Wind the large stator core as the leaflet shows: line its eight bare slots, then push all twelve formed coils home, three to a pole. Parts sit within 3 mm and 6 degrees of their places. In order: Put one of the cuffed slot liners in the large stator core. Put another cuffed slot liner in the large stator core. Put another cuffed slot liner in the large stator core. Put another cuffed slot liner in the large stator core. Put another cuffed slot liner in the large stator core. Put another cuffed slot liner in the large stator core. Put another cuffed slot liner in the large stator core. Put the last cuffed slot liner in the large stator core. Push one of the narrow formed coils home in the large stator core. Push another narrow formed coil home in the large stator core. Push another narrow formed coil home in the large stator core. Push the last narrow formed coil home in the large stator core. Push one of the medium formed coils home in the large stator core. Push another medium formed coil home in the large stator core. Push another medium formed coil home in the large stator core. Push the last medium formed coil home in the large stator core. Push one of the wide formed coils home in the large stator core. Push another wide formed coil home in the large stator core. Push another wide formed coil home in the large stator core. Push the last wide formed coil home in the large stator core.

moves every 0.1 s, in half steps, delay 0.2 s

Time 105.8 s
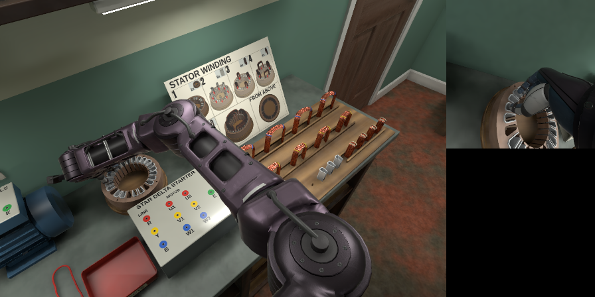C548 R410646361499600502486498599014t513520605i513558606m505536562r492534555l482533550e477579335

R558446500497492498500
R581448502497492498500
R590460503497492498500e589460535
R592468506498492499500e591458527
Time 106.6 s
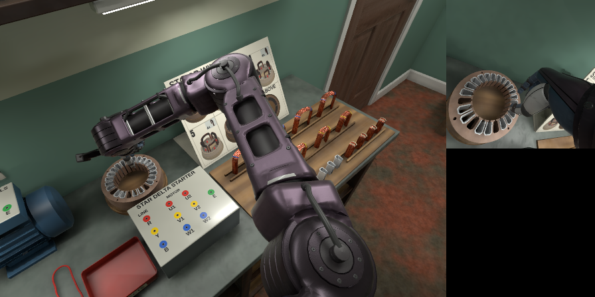C548 R435629362499600500478500597014t513520605i513558606m505536562r492534555l482533550e504563346

R594498515498494499500
R596498516500496500500
R597498517500496500500
R599498518
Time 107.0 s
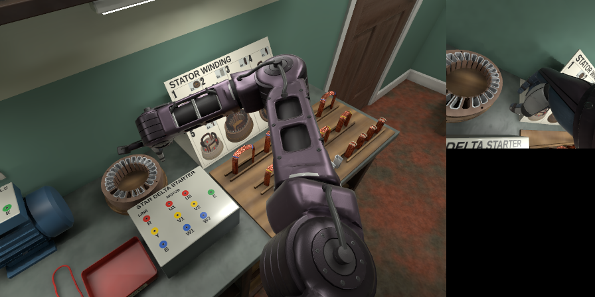C548 R455629366500600499473501596014t513520605i513558606m505536562r492534555l482533550e526566347

R597498517501502498500
R596498516501514498500
R594500515498524499500e574516463
R594502515498526499500
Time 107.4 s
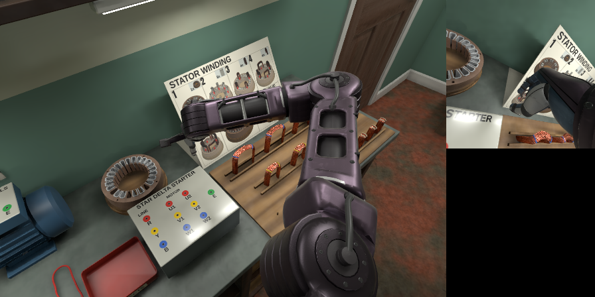C548 R476629370500600500472500596014t513520605i513558606m505536562r492534555l482533550e549573342

R596502516500528500500e561500460
R595502517501528498500e556488461
R593500521501528498500e548474463
R595498520501528498500e545472464
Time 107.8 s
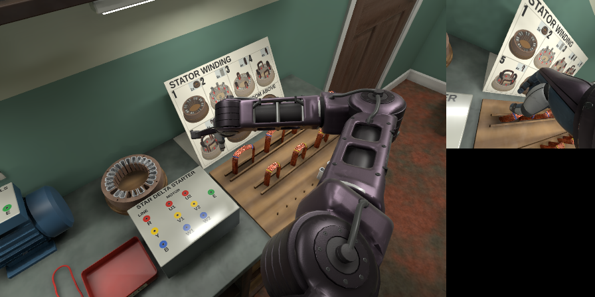C548 R496629374499600499490501599014t513520605i513558606m505536562r492534555l482533550e564575333

R595498517500526500500e542470462
R594500515500526500500
R591500512500528500500
R585506502501530498500
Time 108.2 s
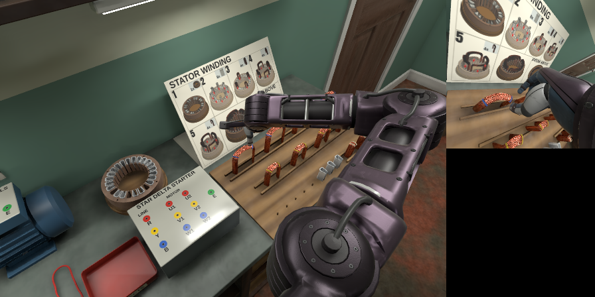C548 R517629378500600499510501600014t513520605i513558606m505536562r492534555l482533550e574570325

R580506492501532498500
R572512478501532498500
R565516469498534499500
R565518466498536499500e506442487
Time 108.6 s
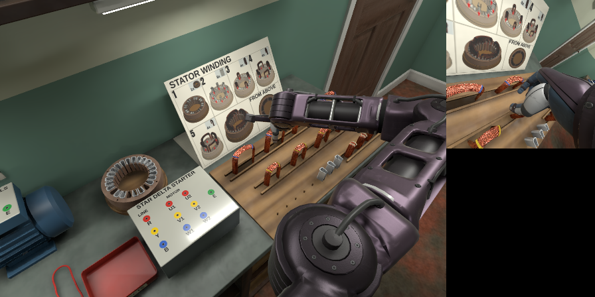C548 R535630378499600500531501595014t513520605i513558606m505536562r492534555l482533550e581568317

R562518467500534500500e498430492
R560518466501534498500
R563516465500536500500e509480482
R567520466498536499500e504474486
